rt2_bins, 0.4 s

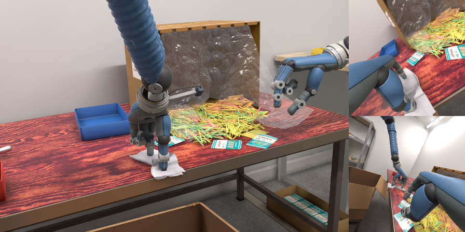R 498 66 145, 4 49 -87, 38 80 47, 15, tips 26 46 198, 38 103 200, 3 70 120, -19 65 106. L 591 500 27, 0 0 -100, -100 5 0, 61, tips 28 -15 198, 26 -135 199, 11 -70 118, -19 -65 105. Camera -400 870 473, 87 -39 -29, -42 -90 -6

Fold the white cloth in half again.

0 128 128 128 128 128 128 230 128 128 128 128 128 128 128 128 128 128 128 128 127 128 128 128 128 128 154 128 128 128 128 128 128 128 128 128 128 128 128
